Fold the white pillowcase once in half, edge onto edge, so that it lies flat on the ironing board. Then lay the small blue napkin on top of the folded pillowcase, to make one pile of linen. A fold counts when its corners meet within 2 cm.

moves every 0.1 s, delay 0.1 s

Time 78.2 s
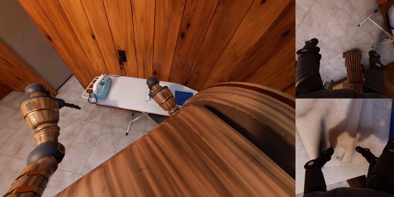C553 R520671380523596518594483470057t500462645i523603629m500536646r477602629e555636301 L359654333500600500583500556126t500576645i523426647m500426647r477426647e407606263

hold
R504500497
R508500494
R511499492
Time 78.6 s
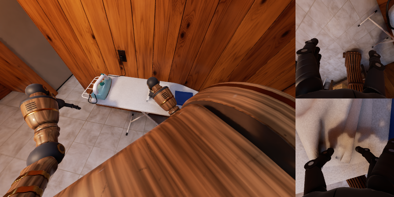C553 R521671379523596518594483470057t500462645i523603629m500536646r477602629e556636301 L359654333500600500583500556126t500576645i523426647m500426647r477426647e407606262

R511499493 L501499500
R510500493
R510500493
R510500493
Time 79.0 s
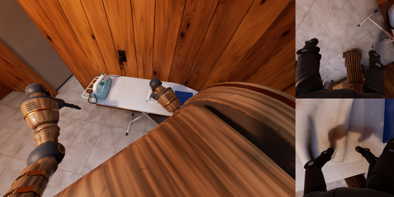C553 R526671376523596519594483471057t500462645i523603629m500536646r477602629e562635299 L359654333500600500583500556126t500576645i523426647m500426647r477426647e407606263

R510499493
R511500493
R511500493
R511500493
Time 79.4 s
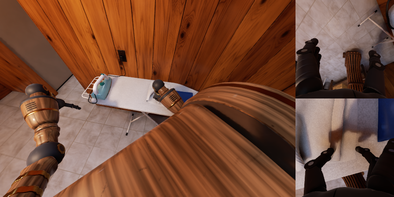C553 R530671373523596519594483470057t500462645i523603629m500536646r477602629e569634297 L359654333500600500583500556126t500576645i523426647m500426647r477426647e407606263

R509499494
R506499496
hold
R500500500
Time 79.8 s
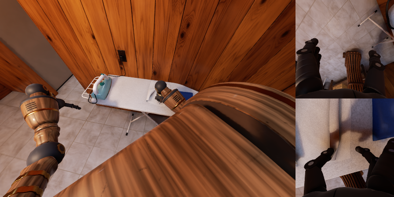C553 R533671371523596519594484470057t500462645i523603629m500536646r477602629e575633296 L359654333500600500583500556126t500576645i523426647m500426647r477426647e407606263

hold
hold
hold
R501499499
R504500498
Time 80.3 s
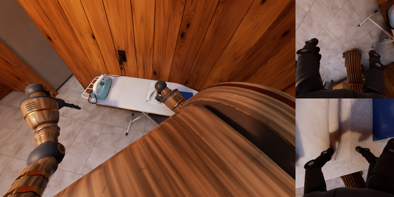C553 R533671371523596518594483470057t500462645i523603629m500536646r477602629e575633296 L359654333500600500583500556126t500576645i523426647m500426647r477426647e407606263

R507500496
R508500495
R508500495
R509500495
